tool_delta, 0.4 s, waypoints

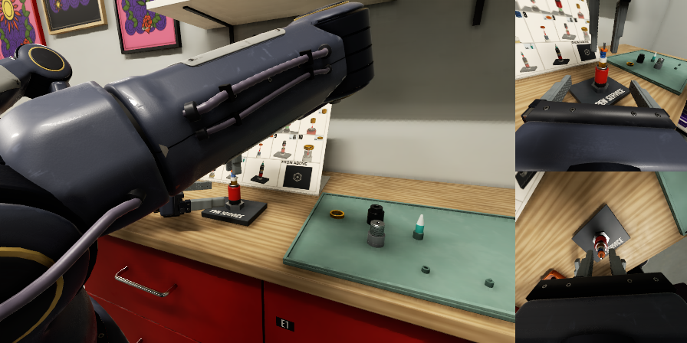R -63 168 605, 0 100 0, 48 0 -88, 28. L -114 225 584, 92 9 39, 39 0 -92, 110. Base. Camera 288, -1 29 96, 100 3 0

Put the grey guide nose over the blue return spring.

R500500486500500501503 L501501499500501500500 B500501500
